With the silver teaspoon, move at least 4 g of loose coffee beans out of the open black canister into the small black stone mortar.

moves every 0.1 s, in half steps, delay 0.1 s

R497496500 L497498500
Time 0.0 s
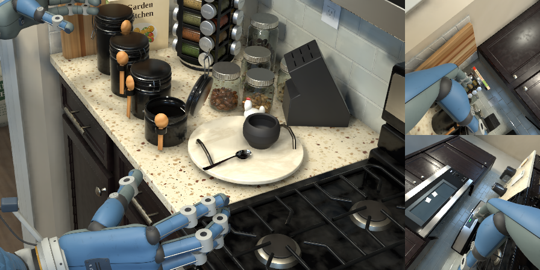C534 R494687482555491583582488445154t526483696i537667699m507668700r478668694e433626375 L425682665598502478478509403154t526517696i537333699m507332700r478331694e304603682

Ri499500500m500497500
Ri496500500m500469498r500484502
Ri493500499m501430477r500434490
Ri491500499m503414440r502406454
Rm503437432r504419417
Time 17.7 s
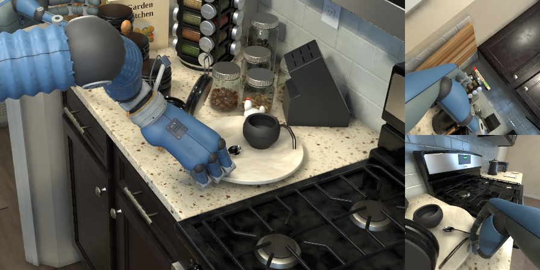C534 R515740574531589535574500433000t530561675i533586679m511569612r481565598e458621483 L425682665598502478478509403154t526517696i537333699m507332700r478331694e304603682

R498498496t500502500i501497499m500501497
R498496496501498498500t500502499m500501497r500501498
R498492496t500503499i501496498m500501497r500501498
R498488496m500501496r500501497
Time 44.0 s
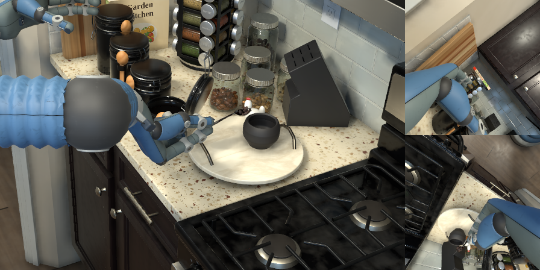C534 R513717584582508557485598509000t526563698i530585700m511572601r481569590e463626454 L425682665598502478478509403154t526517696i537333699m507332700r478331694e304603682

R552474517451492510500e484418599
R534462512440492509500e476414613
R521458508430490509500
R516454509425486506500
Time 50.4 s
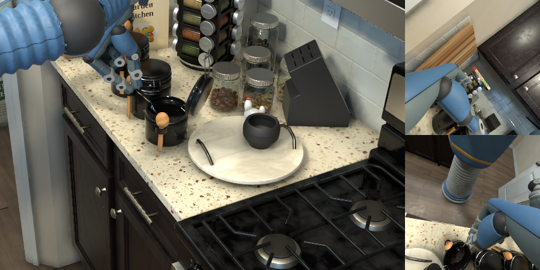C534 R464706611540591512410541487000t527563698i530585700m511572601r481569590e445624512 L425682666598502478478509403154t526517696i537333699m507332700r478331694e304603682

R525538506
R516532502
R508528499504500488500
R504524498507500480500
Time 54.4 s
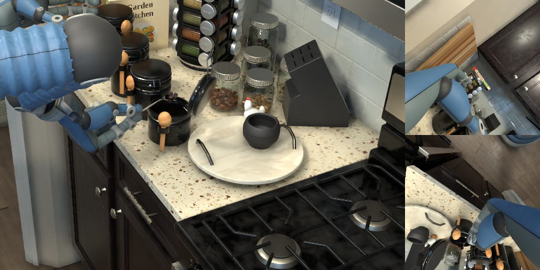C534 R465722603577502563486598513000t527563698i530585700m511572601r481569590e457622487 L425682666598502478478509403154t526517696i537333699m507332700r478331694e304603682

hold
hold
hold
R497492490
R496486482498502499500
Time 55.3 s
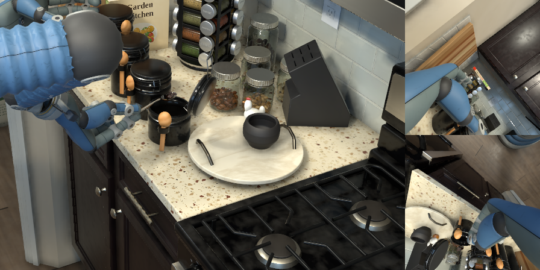C534 R464718598578503562486598512000t527563698i530585700m511572601r481569590e457618484 L425682666598502478478509403154t526517696i537333699m507332700r478331694e304603682

R500448417497510500500
R516454411497510500500
R542466410498510499500
R564478413498510499500e511476415
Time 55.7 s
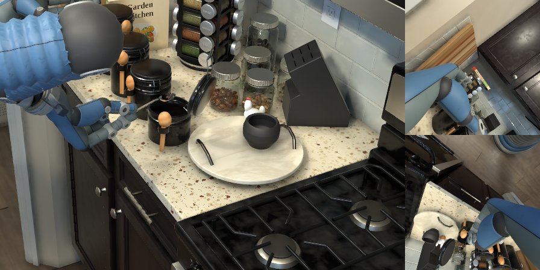C534 R464711585581506559486598510000t527563698i530585700m511572601r481569590e459611473 L425682665598501478478509403154t526517696i537333699m507332700r478331694e304603682

R586490431500508500500e509484418
R602500453e506492433
R615508483499502502500
R623516509498498503500
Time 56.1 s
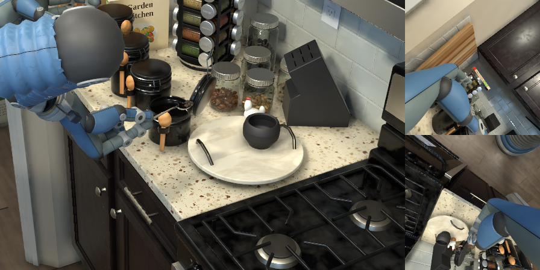C534 R478710575583506556486598511000t527563698i530585700m511572601r481569590e460609461 L425682665598502478478509403154t526517696i537333699m507332700r478331694e304603682

R630522528498496503500
R633524538498494503500
R631524539495494504500
R627522539494492505500
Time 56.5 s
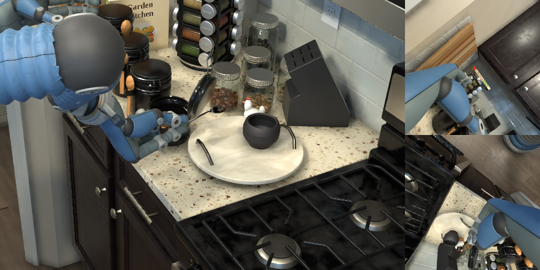C534 R499714580582508557484598509000t527563698i530585700m511572601r481569590e461610460 L425682666598502478478509403154t526517696i537333699m507332700r478331694e304603682

R613512534485494507500e486472564
R595502528477494508500e474444592
R567488520468494507500e458416618
R542476513461496507500e450410619
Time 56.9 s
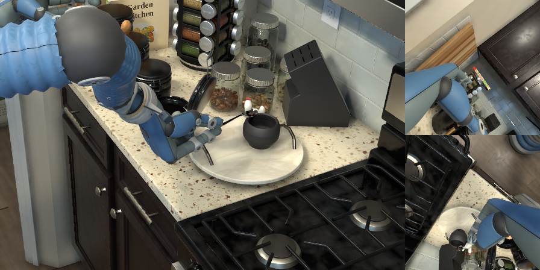C534 R517718585579515559481598500000t527563698i530585700m511572601r481569590e458604470 L425682665598502478478509403154t526517696i537333699m507332700r478331694e304603682

R526470509457496506500e451428610
R518466506451496507500e454448600
R514466505447494506500e458470593
R511466505442490506500
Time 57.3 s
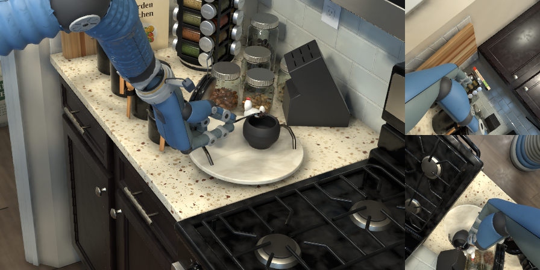C534 R522714587577531556479595476000t527563698i530585700m511572601r481569590e450592484 L424682666598501478478509403154t526517696i537333699m507332700r478331694e304603682

R509464509437486502500
R507464510430480499500
R507466510427474495500
R510466510427468492500
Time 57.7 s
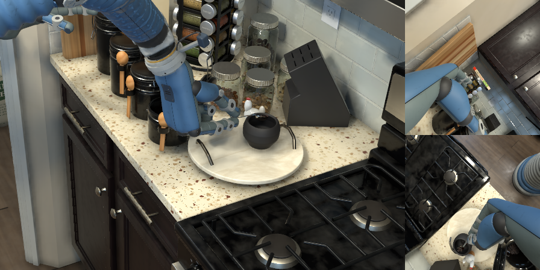C534 R524710588571551549482580443000t527563698i530585700m511572601r481569590e446592496 L425682665598502478478509403154t526517696i537333699m507332700r478331694e304603682

R513468509428464491500
R514468508431462490500
R514472508436462489500
R511476508445466491500
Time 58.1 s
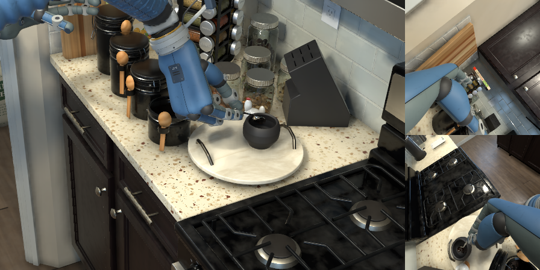C534 R526706589564566540500552414000t527563698i530585700m511572601r481569590e440596509 L425682666598502478478509403154t526517696i537333699m507332700r478331694e304603682

R510480507460474491500
R506486502472482495500
R503492500
R500496497494494498500
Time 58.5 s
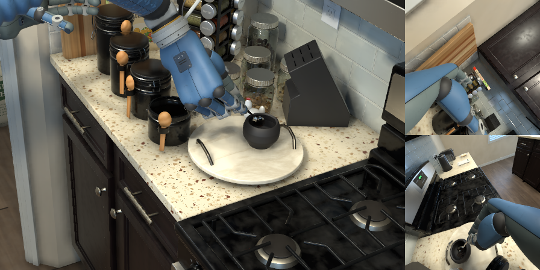C534 R528704590560573533515531406000t527563698i530585700m511572601r481569590e437598514 L425682666598502478478509403154t526517696i537333699m507332700r478331694e304603682

hold
hold
R498496496501500498500
hold
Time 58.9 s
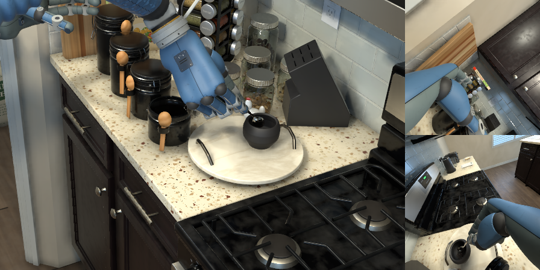C534 R528704590560573533517529406000t527563698i530585700m511572601r481569590e437598515 L425682665598502478478509403154t526517696i537333699m507332700r478331694e304603682

hold
R498496496
R495492494504504501500
R490484490508510503500
R482474484517518507500
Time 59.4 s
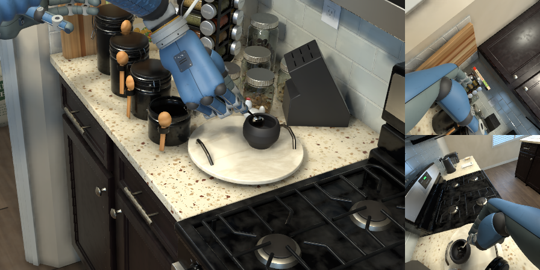C534 R528703590561572533516530406000t527563698i530585700m511572601r481569590e437597514 L425682666598502478478509403154t526517696i537333699m507332700r478331694e304603682

R472466478525524510500
R458468470531526508500
R441476463535526503500
R417500458537520497500
